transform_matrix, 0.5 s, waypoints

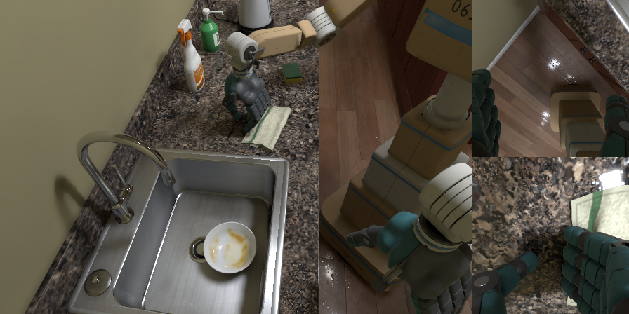R 527 -418 899, 1 -1 -100, -47 88 -2, 36, tips 0 -32 181, 43 30 184, 14 30 184, -14 30 184, -43 30 184. L 652 242 1037, 0 0 -100, 0 -100 0, 156, tips 0 97 180, 43 -93 183, 14 -93 183, -14 -93 183, -43 -93 183. Camera 974 258 1650, -32 -56 -77, -81 58 -8
right matrix: -0.882 -0.471 0.012 0.527 -0.471 0.882 -0.015 -0.418 -0.003 -0.019 -1.000 0.899; gripper: 0.036; thumb: 0.000 -0.032 0.181; index: 0.043 0.030 0.184; middle: 0.014 0.030 0.184; ring: -0.014 0.030 0.184; little: -0.043 0.030 0.184
left matrix: 1.000 0.001 -0.002 0.652 0.001 -1.000 0.002 0.242 -0.002 -0.002 -1.000 1.037; gripper: 0.156; thumb: 0.000 0.097 0.180; index: 0.043 -0.093 0.183; middle: 0.014 -0.093 0.183; ring: -0.014 -0.093 0.183; little: -0.043 -0.093 0.183

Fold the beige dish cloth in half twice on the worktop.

right matrix: -0.891 -0.454 0.011 0.522 -0.454 0.891 -0.017 -0.414 -0.002 -0.020 -1.000 0.898; gripper: 0.037; index: 0.043 0.031 0.183; middle: 0.014 0.031 0.184; ring: -0.014 0.031 0.184; little: -0.043 0.031 0.184
left matrix: 1.000 0.001 -0.001 0.652 0.001 -1.000 0.001 0.242 -0.001 -0.001 -1.000 1.037
